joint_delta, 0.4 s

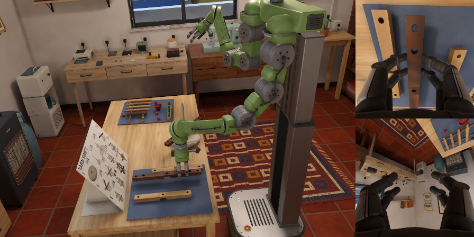R joints 67 3 65 81 150 133 28, 364 -654 467, 54 -47 -69, 66 75 0, 70, tips 18 -43 147, 18 43 146, -18 43 146, -18 -43 147. L joints 10 8 24 66 139 120 38, 525 272 57, 0 0 -100, 2 100 0, 23, tips 19 19 146, 18 -21 146, -18 -20 146, -18 19 146. Torso joints 830. Base. Camera 538 1445 1032, -1 -87 -50, -100 5 -7

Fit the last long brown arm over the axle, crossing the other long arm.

R501500500500501500500499t500501500i500500500m500500500r500500500 L499491516510486523482485t500476489i500534483m500536482r500467483 B500500500
